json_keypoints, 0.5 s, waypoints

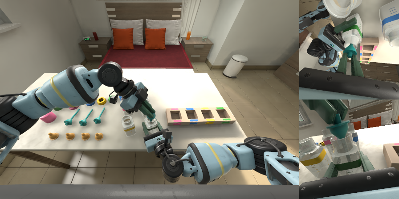R 449 0 54, 91 37 -17, 37 -93 0, 51. L 438 -6 156, -20 -61 -77, 95 -31 0, 13. Base. Head 0 49. Camera 198 0 512, 66 0 -75, 0 -100 0
{"right": {"points": [339.7, -44.1, 74.2, 436.2, 32.9, 53.9, 462.6, -33.2, 53.7]}, "left": {"points": [461.8, 67.6, 248.4, 453.3, -10.8, 156.5, 422.1, -0.4, 156.4]}, "base": [0.0, 0.0, 0.000], "head": [0.001, 0.848]}

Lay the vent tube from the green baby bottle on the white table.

{"right": {"points": [339.7, -44.1, 74.3, 438.3, 27.8, 54.0, 460.7, -28.1, 53.8]}, "left": {"points": [461.2, 68.5, 358.6, 450.3, -9.1, 266.7, 423.8, -0.4, 266.7]}, "base": [-0.1, -0.1, 0.000]}
